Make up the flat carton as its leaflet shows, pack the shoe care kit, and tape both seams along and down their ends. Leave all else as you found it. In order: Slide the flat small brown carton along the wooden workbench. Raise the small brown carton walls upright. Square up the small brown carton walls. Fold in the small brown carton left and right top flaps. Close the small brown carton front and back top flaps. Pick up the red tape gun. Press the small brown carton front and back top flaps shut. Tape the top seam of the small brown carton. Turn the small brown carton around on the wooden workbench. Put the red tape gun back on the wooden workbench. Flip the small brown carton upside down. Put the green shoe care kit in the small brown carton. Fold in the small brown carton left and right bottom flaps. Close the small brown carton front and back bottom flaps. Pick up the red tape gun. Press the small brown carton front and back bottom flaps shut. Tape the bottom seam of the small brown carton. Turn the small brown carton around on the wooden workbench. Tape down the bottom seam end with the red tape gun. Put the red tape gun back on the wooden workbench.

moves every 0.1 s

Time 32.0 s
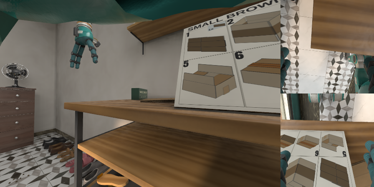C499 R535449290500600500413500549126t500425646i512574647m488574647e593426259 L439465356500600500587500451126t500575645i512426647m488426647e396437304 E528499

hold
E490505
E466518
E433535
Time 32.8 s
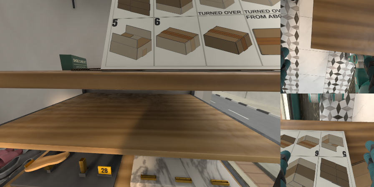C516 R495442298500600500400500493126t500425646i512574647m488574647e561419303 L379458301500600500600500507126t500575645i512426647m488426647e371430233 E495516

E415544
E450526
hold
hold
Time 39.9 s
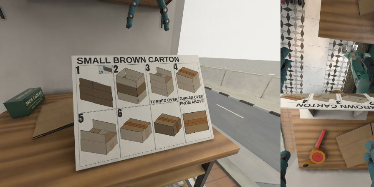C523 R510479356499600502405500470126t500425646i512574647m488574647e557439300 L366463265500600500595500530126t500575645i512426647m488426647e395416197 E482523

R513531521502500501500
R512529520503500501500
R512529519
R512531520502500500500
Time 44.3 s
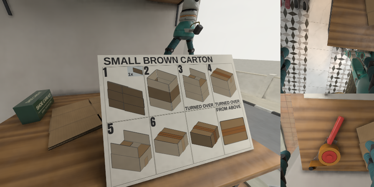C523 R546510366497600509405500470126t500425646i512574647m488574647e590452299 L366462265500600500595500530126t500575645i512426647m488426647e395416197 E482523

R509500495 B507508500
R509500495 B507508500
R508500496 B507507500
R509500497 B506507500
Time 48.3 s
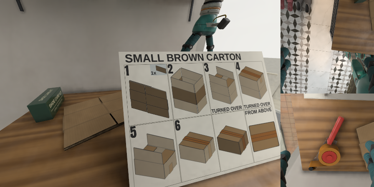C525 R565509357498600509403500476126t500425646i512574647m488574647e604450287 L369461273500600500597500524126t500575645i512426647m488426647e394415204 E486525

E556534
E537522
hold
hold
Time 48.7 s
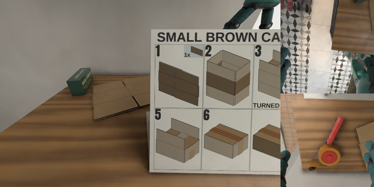C532 R588506343500600509400500495126t500425646i512574647m488574647e614447267 L380459298500600500600500505126t500575645i512426647m488426647e391412225 E497532

hold
hold
hold
hold
R493485494501496500500
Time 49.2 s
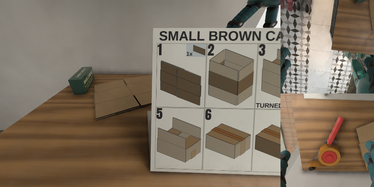C532 R589506342500600509400500495126t500425646i512574647m488574647e614447266 L381458298500600500600500504126t500575645i512426647m488426647e391412225 E497532

R486469488503492500500
R484461485503491501500
R484463484502491501500
R480468482501490500500
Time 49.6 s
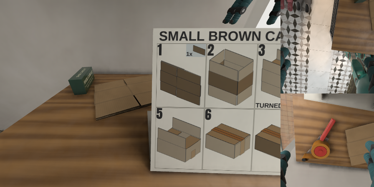C532 R581489336497599514402500481126t500425646i512574647m488574647e616442262 L381458298500600500600500504126t500575645i512426647m488426647e391412226 E497532

R477473480501489500500
R475476479500489500500e499487494
R474476479499490500500
R475477480499489500500
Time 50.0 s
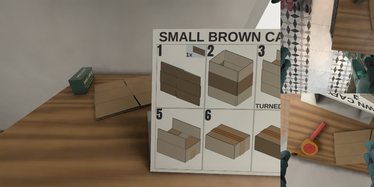C532 R570479326496599513406500466126t500425646i512574647m488574647e616437259 L381459298500600500600500504126t500575645i512426647m488426647e392412225 E497532

R475480481500489500500
R473486481500489501500
R471493480501489501500
R471498481501489501500
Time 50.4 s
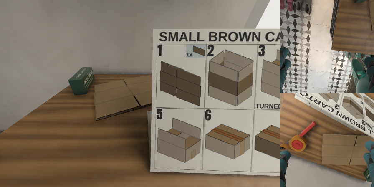C532 R560474319493599514412500452126t500425646i512574647m488574647e615434259 L381459298500600500600500504126t500575645i512426647m488426647e392412225 E497532

R470499481501489501500
R469498481501489501500e494494503
R469497481501489501500
R469496482501489501500
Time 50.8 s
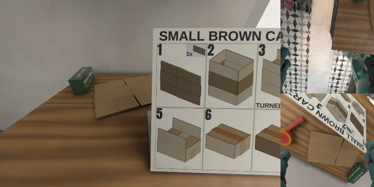C532 R545473310489598514422501437126t500425646i512574647m488574647e612432261 L381459298500600500600500504126t500575645i512426647m488426647e391412226 E497532

R471496483501490501500
R482498489501493501500
hold
hold
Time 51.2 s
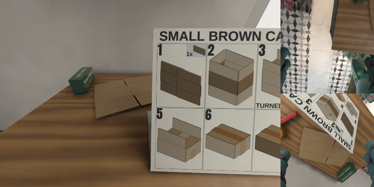C532 R538472306487598515428501431126t500425646i512574647m488574647e610431263 L381459298500600500600500504126t500575645i512426647m488426647e391412225 E497532

hold
hold
hold
L500498500501499499500
L500496499502499499500
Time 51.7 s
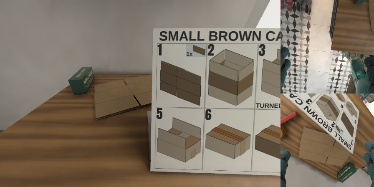C532 R539472306487598514428501431126t500425646i512574647m488574647e610431263 L381458298501600501600499505126t500575645i512426647m488426647e391412225 E497532

L500494499504498498500
L499493498505497497500
L499491498506496496500e495499489
L500489498507496495500
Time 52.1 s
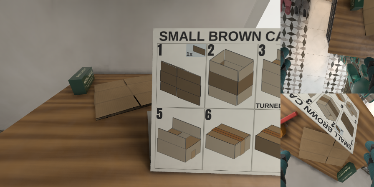C532 R539472306487598514428501431126t500425646i512574647m488574647e610431263 L381454298505599509599494510126t500575645i512426647m488426647e389412221 E497532

L501488498508496494500
R500500500 L501487498508495493500e493501484
L501486498509495492500
L503485497510495491500e491504481
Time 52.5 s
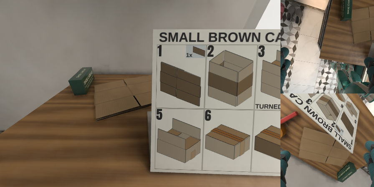C532 R539472306487598515428501431126t500425646i512574647m488574647e610431262 L382449297515596523597481515126t500575645i512426647m488426647e385413214 E497532

L503486497510495490500
L505483498510495489500e488509482
L506482499511495487500
L507484498511495486500e487512483
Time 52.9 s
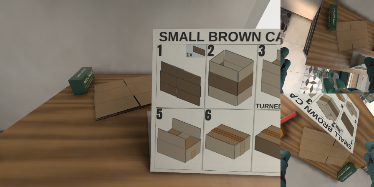C532 R539472306487598515428501431126t500425646i512574647m488574647e610431262 L384441297529587539591462518126t500575645i512426647m488426647e380417206 E497532

L506488499509496485500
L505491500508495485500
L502498502506495484500
L499510505502494484500
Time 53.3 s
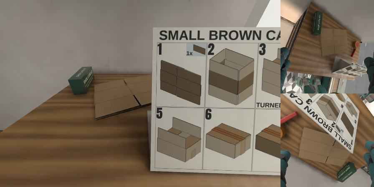C532 R539471306487598515428501431126t500425646i512574647m488574647e610431263 L386438297545574550578440519126t500575645i512426647m488426647e373426202 E497532

L496525509497494484500e481531506
L498540515492494486500e480539515
L503555522488495488500e482543525
Re499498499 L512565527485496491500e487542534
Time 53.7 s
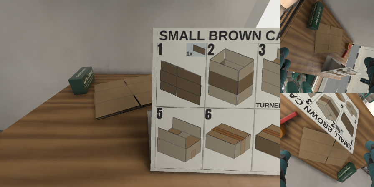C532 R539472307487598514428501431126t500425646i512574647m488574647e610431263 L387458305555571545562430535126t500575645i512426647m488426647e365441208 E497532

L524567529483498495500e492539540
L536563529483500499500
L545562527483502502500e505530549
L552555526485503505500e512521549
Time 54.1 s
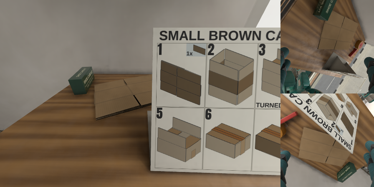C532 R539472307487598514428501431126t500425646i512574647m488574647e610430263 L404485317555580524562441551126t500575645i512426647m488426647e364457228 E497532

L556547523487504508500
L559537519490505510500e522510548
L560538515491505512500
L558528513494505514500e529501544
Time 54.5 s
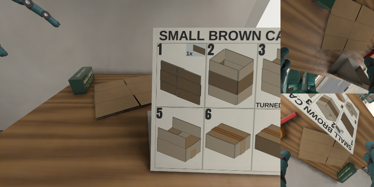C532 R539472306487598514428501431126t500425646i512574647m488574647e610431263 L429503324543590508574460553126t500575645i512426647m488426647e374463249 E497532

L555522510497506515500e532495540
L550519507499506516500
L546517505501505516500e533492533
L541512504502504515500
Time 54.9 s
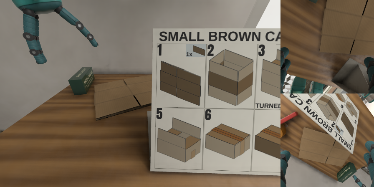C532 R539472306487598514428501431126t500425646i512574647m488574647e610431262 L450511327521598504586480547126t500575645i512426647m488426647e388461265 E497532

L535508503504504514500e530488523
L530506502505504513500
L525505502505504512500e526488515
L521504502505503510500
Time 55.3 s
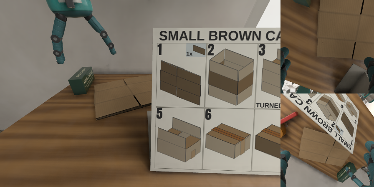C532 R539472306487598514428501431126t500425646i512574647m488574647e610431263 L462514328502599510591494541126t500575645i512426647m488426647e401456274 E497532

L517501502504502508500e519490509
L513501501504502506500
L510500501503502505500
L506501500502501503500
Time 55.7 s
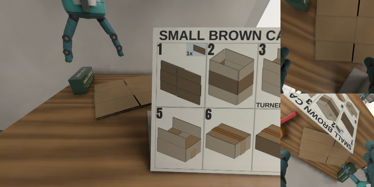C532 R539472306487598514428501431126t500425646i512574647m488574647e610431263 L467514328494599515592500538126t500575645i512426647m488426647e408453277 E497532

hold
L500500500
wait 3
Lt500502499i500498499m500498499
Lt500510494i500490495m500490495
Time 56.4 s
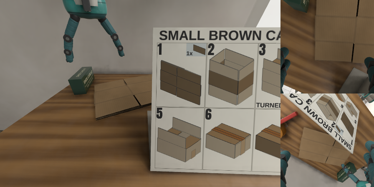C532 R539472306487598514428501431126t500425646i512574647m488574647e610431263 L467514328493598516592500538126t500576645i512425646m488425646e409453278 E497532

Lt500519488i500480489m500480489
Lt500522483i500476484m500476484
Lt500517485i500481486m500481486
Lt500510491
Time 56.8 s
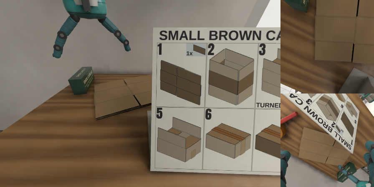C532 R539472306487598514428501431126t500425646i512574647m488574647e610431263 L467514328493598516592500538126t500599628i512400631m488400631e409453278 E497532

hold
Li500498499m500498499
hold
L504506504
L510515509
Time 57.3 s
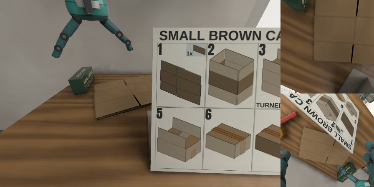C532 R539472306487598514428501431126t500425646i512574647m488574647e610431263 L468516329493598516592500538126t500602626i512397628m488397628e409454278 E497532

L513522513
L514524514500500501500
L514524514
L514523513
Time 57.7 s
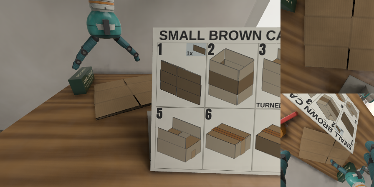C532 R539472306487598514428501431126t500425646i512574647m488574647e610431263 L474526335493598516592501538126t500602626i512397629m488397629e418460282 E497532

L514523513
L515523513
L516522513
L516522513
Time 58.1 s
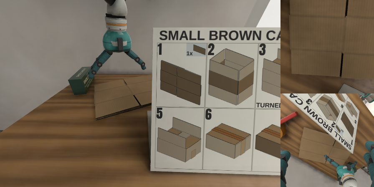C532 R539472306487598514428501431126t500425646i512574647m488574647e610431263 L481536341493598516592501538126t500602626i512397629m488397629e427466284 E497532

L515523513
L514523513
L514522513500500501500
L513522513
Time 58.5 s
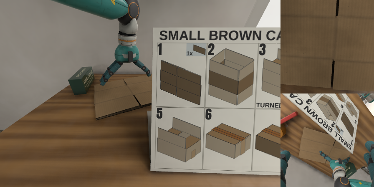C532 R539472306487598514428501431126t500425646i512574647m488574647e610431263 L487546347492599515592502538126t500602626i512397629m488397629e439473285 E497532

L510524510
L505526505
L501526502
L499526501
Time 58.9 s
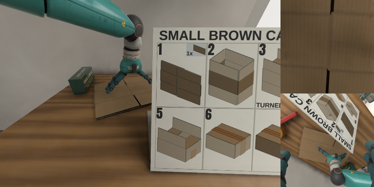C532 R539472306487598514428501431126t500425646i512574647m488574647e610431263 L489557349492599515592502538126t500602626i512397629m488397629e447480284 E497532

L500519500
L500508500
hold
hold
L500501500
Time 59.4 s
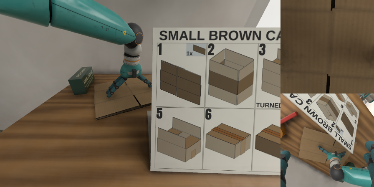C532 R539472306487598514428501431126t500425646i512574647m488574647e610431263 L489560349492598515592502538126t500602626i512397629m488397629e449483284 E497532

L500502500
L501504500
L500505500
L500505499
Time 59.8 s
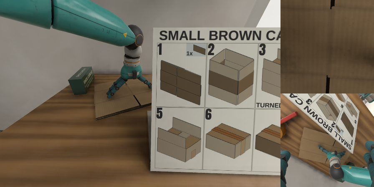C532 R539472306487598514428501431126t500425646i512574647m488574647e610431263 L489562349492598515592502538126t500602626i512397629m488397629e449484283 E497532

L500505500
L500506500
hold
hold
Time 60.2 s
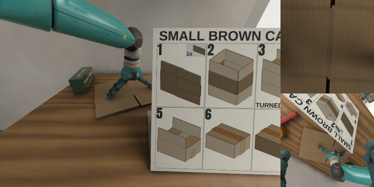C532 R539472306487598514428501431126t500425646i512574647m488574647e610431263 L489563349493598516592501538126t500603625i512397629m488397628e449484284 E497532

Lt500499501m500502501
Lm500502501
hold
L501503498499498501500t500498501m500502501
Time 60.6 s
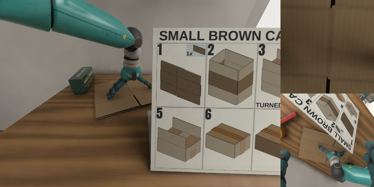C532 R539472306487598514428501431126t500425646i512574647m488574647e610431263 L489563349493598516592501539126t500603625i512397629m488397628e449484284 E497532

L503503498499495501500
L504504498500493501500
L504504498500492501500
L504504498499493500500
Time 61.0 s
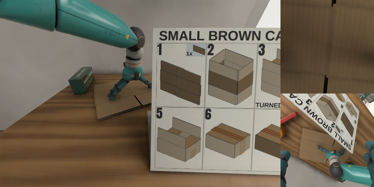C532 R539472306487598514428501431126t500425646i512574647m488574647e610431263 L491563348491598515589501546126t500601626i512397629m488399629e451484283 E497532

L504504498499493500500
L505504498500492500500m500500499
L505504498500492501500m500499499
L505504497500492500500
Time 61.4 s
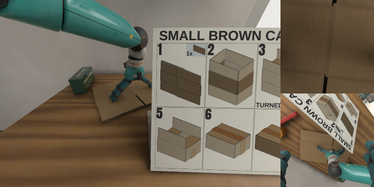C532 R539472306487598514428501431126t500425646i512574647m488574647e610431263 L493563348490598514584501555126t500601626i512397629m488399629e454485283 E497532

L504504497500492500500t500500501
L500504497500492500500t500501500m500499499
L497504497500492500500
L494504497500492500500
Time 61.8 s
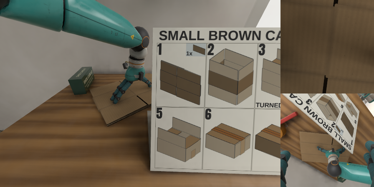C532 R539472306487598514428501431126t500425646i512574647m488574647e610431263 L492563346489598513578500563126t500603625i512397629m488398629e454485283 E497532

L493504497500491500500t500499501
L492504497500491500500
L493505496500491500500t500498501
L492504496500492500500
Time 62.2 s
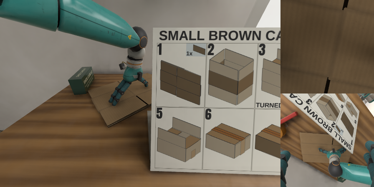C532 R539472306487598514428501431126t500425646i512574647m488574647e610431263 L490563345487598512570500572126t500603625i512397629m488398629e452484283 E497532

L492504496500492500500m500498499
L492504496500491500500
L492504496500491500500
L491503496499491501500m500502501
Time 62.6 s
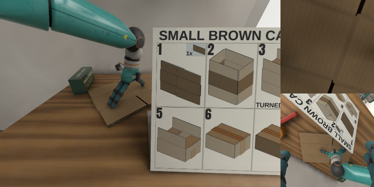C532 R539472306487598514428501431126t500425646i512574647m488574647e610431263 L487563344486598511561499579126t500602625i512397629m488395627e448484284 E497532

L492503496499492501500t500499501
Lm500502501
Lm500501500
hold
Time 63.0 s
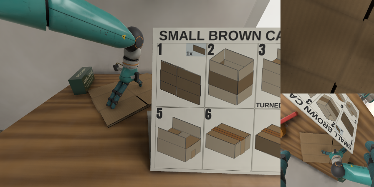C532 R539471306487598515428501431126t500425646i512574647m488574647e610431263 L486563343485598510557500582126t500602625i512397629m488398629e447484284 E497532

hold
L505504502500497500500
L510504503500495500500
L509504502500494500500
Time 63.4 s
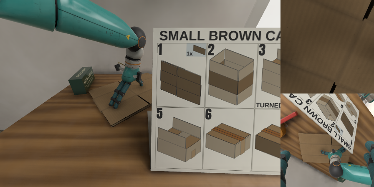C532 R539472306487598514428501431126t500425646i512574647m488574647e610431263 L488563344485598509554500584126t500602625i512397629m488399629e451484283 E497532

L506504500500495500500
L503504499500495500500m500498498
L502504498500494500500
L500504498500494500500
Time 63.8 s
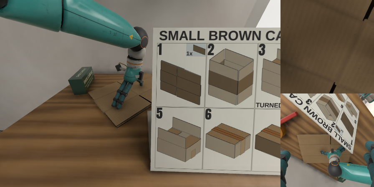C532 R539472306487598514428501431126t500425646i512574647m488574647e610431263 L489563344484598508548500588126t500602625i512397629m488398629e453485283 E497532

L497504497500494500500
L494504496499494500500m500498498
L492504495499494500500
L491504495500494500500t500498502
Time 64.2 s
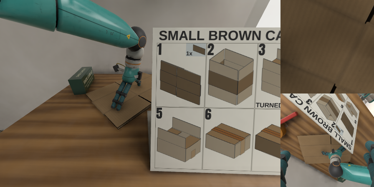C532 R539472306487598514428501431126t500425646i512574647m488574647e610431263 L487563342484599507542500591126t500602625i512397629m488398629e451484283 E497532

L491504495500494501500
L492504496500495501500m500497498
L493504496500495500500
L493504496499493500500m500498498
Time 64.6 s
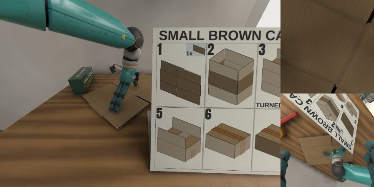C532 R539472306487598514428501431126t500425646i512574647m488574647e610431263 L485563341484598507535499594126t500603625i512397629m488395626e447484284 E497532

L492503496499492500500m500501500
L492503496499492500500t500497502m500502501
L493503497499492501500
L495504498499493501500
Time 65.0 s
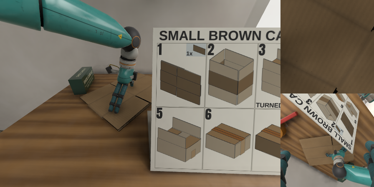C532 R539471306487598515428501431126t500425646i512574647m488574647e610431263 L482563340483598504525500597126t500602625i512397629m488398629e444484284 E497532

L496504498499493500500
L494504493499494500500
L491504488
L489504485
